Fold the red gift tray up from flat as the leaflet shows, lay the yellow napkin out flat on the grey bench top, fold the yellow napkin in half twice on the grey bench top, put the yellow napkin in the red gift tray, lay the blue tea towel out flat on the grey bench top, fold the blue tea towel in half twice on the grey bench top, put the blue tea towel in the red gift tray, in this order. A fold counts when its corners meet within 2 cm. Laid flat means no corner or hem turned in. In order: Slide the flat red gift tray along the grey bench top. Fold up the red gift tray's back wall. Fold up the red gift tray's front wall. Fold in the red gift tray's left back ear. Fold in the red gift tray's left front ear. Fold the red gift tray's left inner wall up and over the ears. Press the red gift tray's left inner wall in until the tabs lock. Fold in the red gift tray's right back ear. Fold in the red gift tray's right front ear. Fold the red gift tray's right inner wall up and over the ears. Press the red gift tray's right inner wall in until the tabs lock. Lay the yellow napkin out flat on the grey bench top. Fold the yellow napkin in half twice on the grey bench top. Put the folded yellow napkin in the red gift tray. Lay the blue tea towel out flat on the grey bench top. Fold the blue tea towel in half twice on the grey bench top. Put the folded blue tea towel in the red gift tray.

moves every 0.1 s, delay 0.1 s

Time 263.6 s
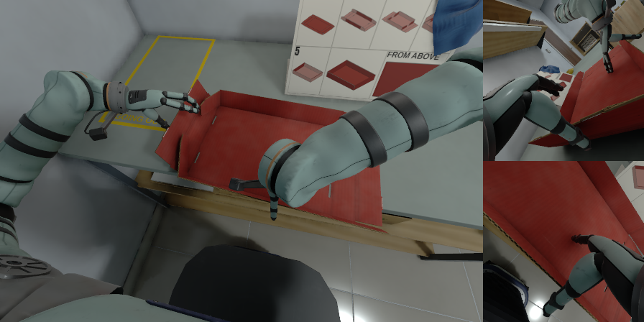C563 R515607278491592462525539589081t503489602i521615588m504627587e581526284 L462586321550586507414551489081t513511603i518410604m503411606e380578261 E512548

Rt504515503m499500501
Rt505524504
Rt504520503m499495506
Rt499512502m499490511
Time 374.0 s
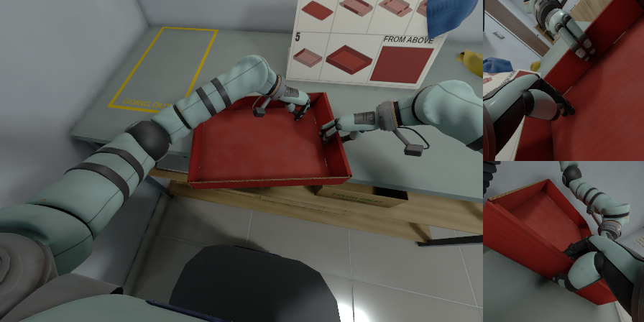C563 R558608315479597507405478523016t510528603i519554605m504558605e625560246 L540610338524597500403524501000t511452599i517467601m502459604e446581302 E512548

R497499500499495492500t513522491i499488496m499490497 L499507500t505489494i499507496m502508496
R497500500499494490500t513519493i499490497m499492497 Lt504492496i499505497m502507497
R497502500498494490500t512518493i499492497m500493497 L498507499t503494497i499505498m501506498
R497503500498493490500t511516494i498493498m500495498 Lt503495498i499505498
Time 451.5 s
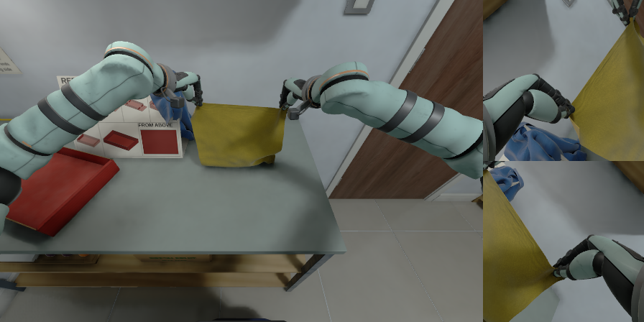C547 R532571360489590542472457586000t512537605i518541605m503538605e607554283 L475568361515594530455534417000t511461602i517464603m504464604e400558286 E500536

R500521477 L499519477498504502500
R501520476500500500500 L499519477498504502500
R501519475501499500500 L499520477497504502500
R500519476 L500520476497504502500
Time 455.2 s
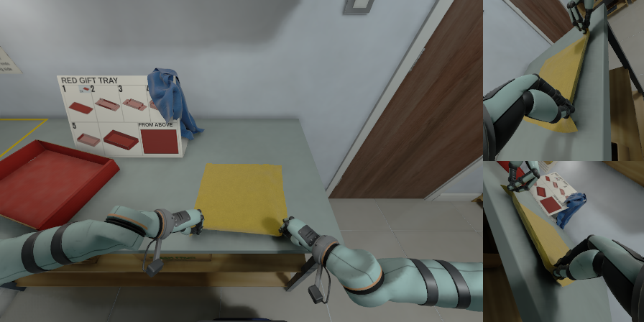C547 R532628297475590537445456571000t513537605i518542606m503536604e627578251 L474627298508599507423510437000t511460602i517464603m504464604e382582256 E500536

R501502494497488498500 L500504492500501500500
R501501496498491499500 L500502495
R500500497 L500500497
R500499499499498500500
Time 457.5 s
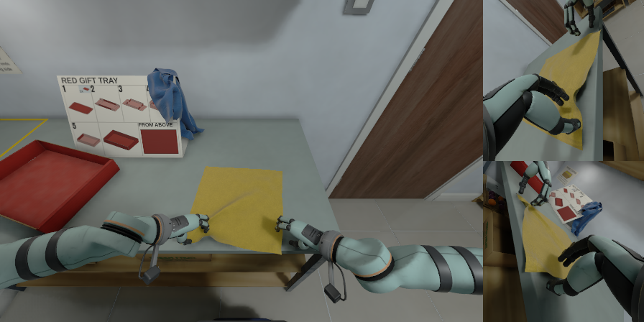C547 R533627295475593527433463565036t512514604i518563605m504564606e628570254 L473626296508599507422510438036t513485604i518437606m504437605e381582255 E500536

R506482500494497493500 L493484500499500501500
R506482500494497493500 L494483500
R506481500493497493500 L494482500499501501500
R505482501494498494500 L493483500
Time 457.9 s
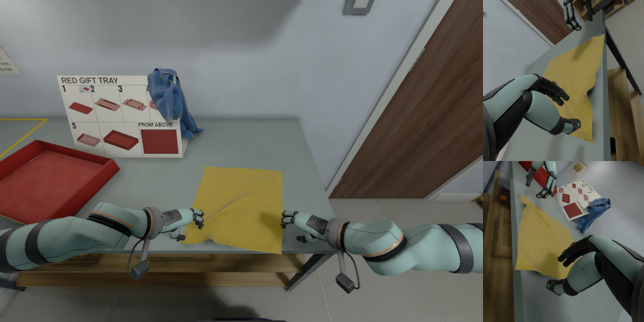C547 R537619295485598516427478565035t512515604i518563605m504564606e628553259 L470618296506600505422508438036t513485604i518437606m504437605e378573256 E500536

R503485501495498495500e500491500 L494486500500500501500
R503489499496498496500e503509493 L496490500
R502494498 L499494500
L500497499499500500500
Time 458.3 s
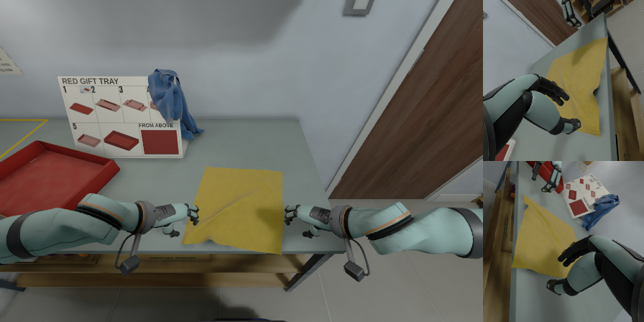C547 R538615295490599510424486564035t512515604i518563605m504564606e629553258 L468614296505600505422507438036t513485604i518437606m504437605e376569256 E500536

R500498500
hold
L500499499
hold
hold
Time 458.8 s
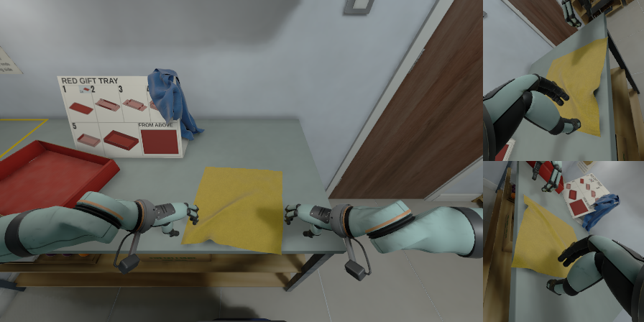C547 R538614295490599510424486564035t512515604i518563605m504564606e629553258 L468614296505600504422507438036t513485604i518437606m504437605e377568256 E500536

L500500500
hold
hold
hold
R500499507500504499500t500505500i500496500m500494500 L501499508500497500500t500495500i500506499m500505500
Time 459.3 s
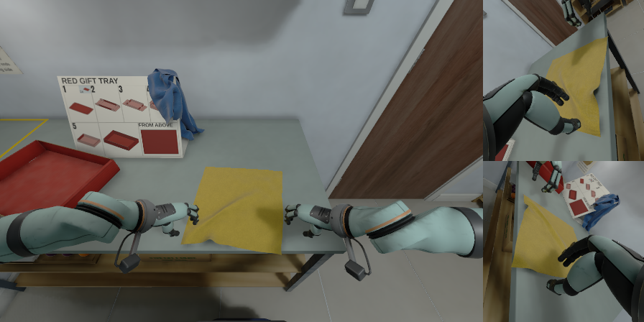C547 R538614295490599510424486564035t512515604i518563605m504564606e629553257 L468615296505600504422507438036t513485604i518437606m504437605e377568256 E500536

R500499517499508499500t500510500 L502499520500493500500t500490500m500510500
R501499529498511499500t500504500i500496500 L502499532500490500500i500506500m500504500
R501500536498514499500t500504500i500496500m500494499 L501499540500488501500t500496500i500504500m500505500
R501500538498517499500t500503500i500496500m500495500 L501498543500486501500t500497500i500504500m500503500
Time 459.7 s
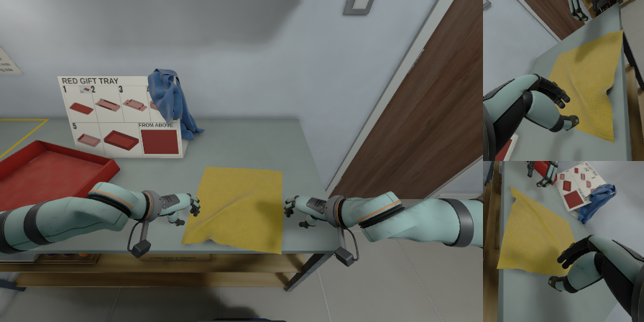C547 R539615305493599509433489574024t513522604i518559605m504558606e626555264 L469615308505600504429506429021t513477604i518443605m504443605e381572263 E500536

R501499538499517498500i500496500 L502498542500486501500i499502500m500502500
R500498537499516498500i500498500m500499500 L503498542500486501500t501489497i499507498m500504499
R499498537499517499500t501511497i500493498m500496498 L504498542500486500500t500499500i500501500m500501500
R500499538498517498500t500501500i500499500m500499500 L504499543500486500500t500492497i500506498m500503499
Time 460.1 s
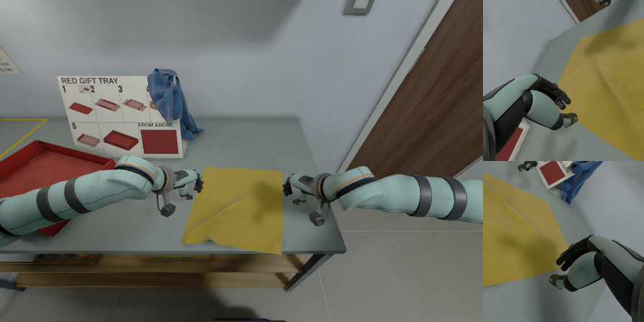C547 R539615322497600507454493588017t513525604i518555605m504554605e619558272 L470615327502600503446504416011t513471603i517448604m504447605e390575272 E500536

R500500538498517498500t501508498i500494499m500497499 L504500543501486501500t499504501i500498501m500499500
R500503538499516499500t500495501i500502501m500502501 L503502541501486501500i500498501m500499501
R500506538499515499500 L502505540500487501500
R500511538499515499500 L502510539499488501500t500503501
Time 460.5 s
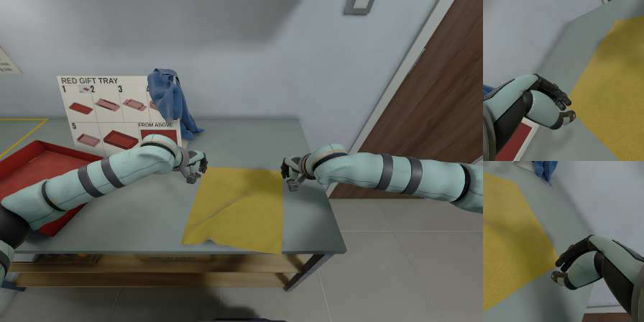C547 R539616337500600504474496597008t513530603i518550604m504551605e612560279 L471616344501600503462503408012t513472603i518448605m504447605e398576279 E500536

R501515536499513499500 L502514537499489500500
R501514529499510499500 L502514529500492500500
R500510521499508499500 L501510519500494501500
R500504510 L500505509
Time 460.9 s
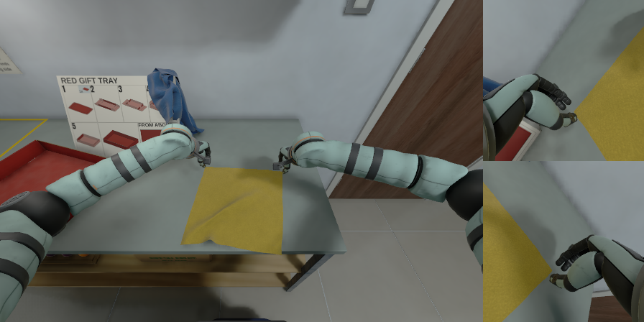C547 R539623353502600499494501600016t513525604i518553605m504553605e599565287 L472623361500600499478500402016t513475604i518447605m504446606e412579286 E500536

R500500501501501500500
hold
R500499499
hold
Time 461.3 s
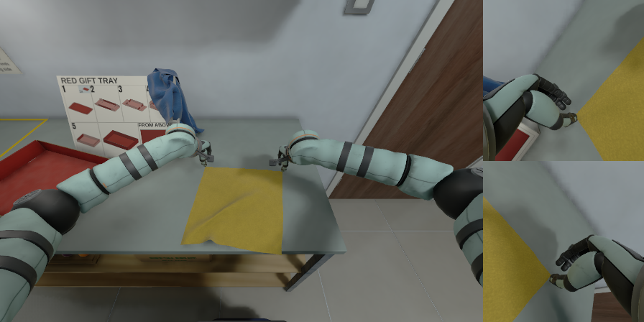C547 R539624355502600500497500600016t513525604i518553605m504553605e599566287 L472624362500600500480500402016t513475604i518447605m504446606e412579287 E500536

L499500500
R502504502 L497504500
R504509504 L495508500
R503511502501501500500 L496510500500499500500
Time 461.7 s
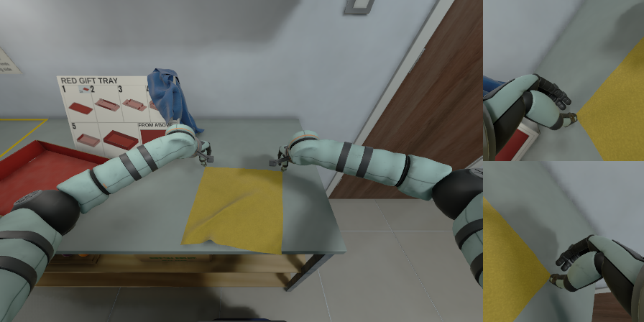C547 R540626356502600500497500600016t513525604i518553605m504553605e598567287 L471625363500600500479500402016t513475604i518447605m504446606e412580286 E500536

R500510500 L498510499
R500508499500500500500 L500508499
R500505499 L500505500
R500503499 L500503499
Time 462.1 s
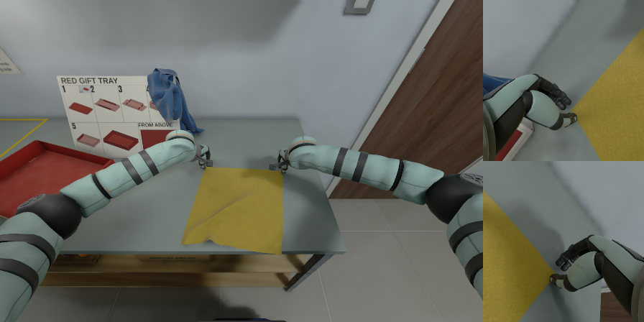C547 R540631357502600500497500600016t513525604i518553605m504553605e598570287 L471630363500600500480500402016t513475604i518447605m504446606e413582286 E500536

R500501499 L500502499
R500500499
hold
hold
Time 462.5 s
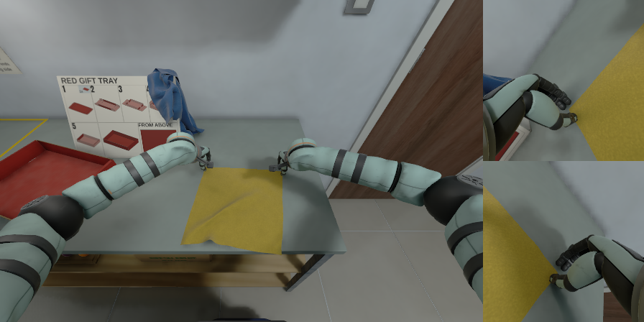C547 R540632357502600500497500600016t513525604i518553605m504553605e597570287 L471631363500600500480500402016t513475604i518447605m504446606e413582286 E500536

Rt500504500i500496500m500495500 Lt500495500i500505500m500506500
hold
Ri500495500m500495500 Lt500495500i500506500m500506500
Rt500503500i500495500m500495500 Lt500495500i500506500m500506499
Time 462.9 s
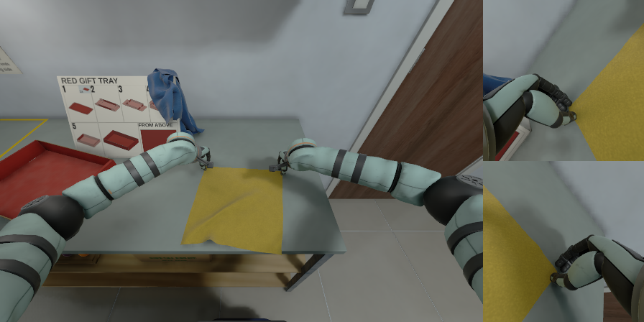C547 R540632357502600500497500600009t513528604i518550605m504549605e597570287 L471631363500600500480500402007t513471605i518451606m504452606e413583286 E500536

Rt500503500i500495500m500495500 Lt500495500i500506500m500506500
Rt500503500i500495500m500495500 L500499499t500495500i500506500m500506500
Rt500504501i500495500m500494500 L500500499t500495500i500507499m500505500
Ri500495499m500494499 Lt500494500i500507498m500505500
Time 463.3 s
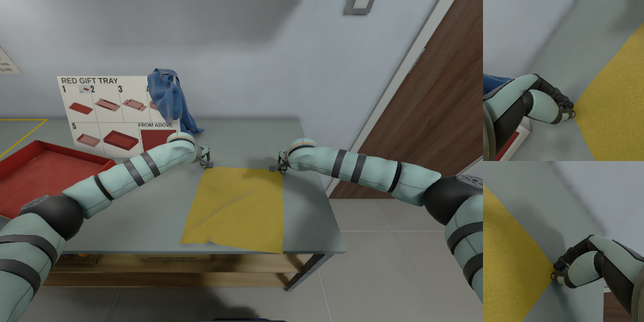C547 R540632357502600500497500600002t513530604i518545606m504544606e597570287 L471631363500600500480500402000t513467605i518455606m504458606e413582286 E500536

R500500499t500505500i500494498m500495499 L500501499t500494499
Rt500507500 Lt500493499i500502499m500501499
Rt500508499m500498500 Lt501492497i499505498m500503498
R500501500t500509498 Lt501488496i499507497m500505497
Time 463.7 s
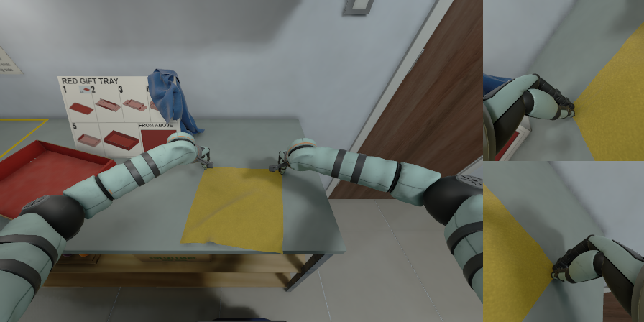C547 R540632357502600500497500600000t513533606i518541605m504539605e597570287 L471631364500600500480500402000t512465606i518459605m504460606e414583287 E500536

Ri499499499 Lt501487495i499508497
Rt501513496i499494498m500496498 L499500500
Rt501514495i498492497
hold
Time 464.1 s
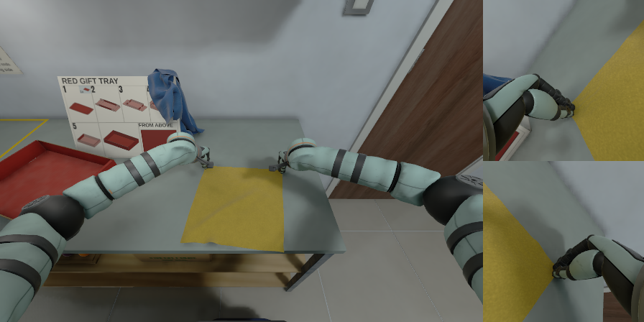C547 R540632357502600500497500600000t513536605i518542605m503539605e597570287 L471631364500600500480500402000t512464605i519461605m503461605e414583286 E500536

R500500499m501496498 L500500499t502488496
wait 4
R500501499
Lt502488496
hold
hold
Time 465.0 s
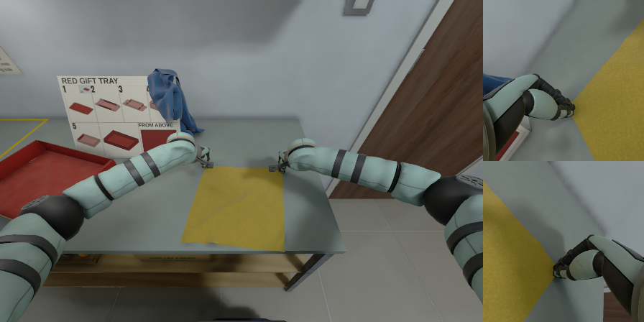C547 R540632357502600500497500600000t512536605i517542605m504538606e597570287 L471631364500600500480500402000t512464605i519460605m503461605e413583286 E500536

hold
hold
R500500500
hold
R500501499
hold
hold
R500500499
hold
hold
R500501499
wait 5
R500500499
hold
hold
R500501499
hold
hold
hold
hold
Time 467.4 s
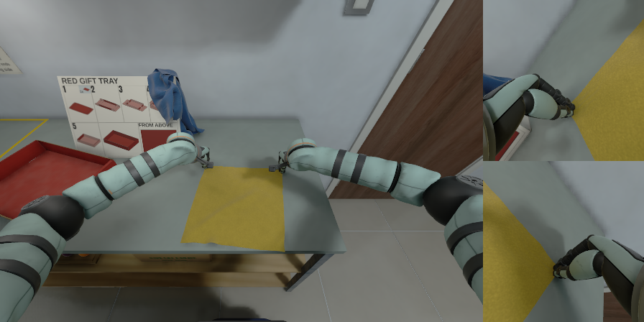C547 R540632357502600500497500600000t512537605i517542605m504538606e597570287 L471631363500600500480500402000t512464605i519460605m503461605e413583286 E500536

hold
hold
R500500499
hold
hold
R500501499
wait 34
R500499500t502515495i500490496m500495497 L500498499t502486495i498508497m501505498
R500497500t503521492i499486494m500493496 L500496499t503479491i497512494m501507496
R500495500t503523490i499485493 L500494500t503478491i497513494m501508496
R500493501m501493496 L500493501t503478491
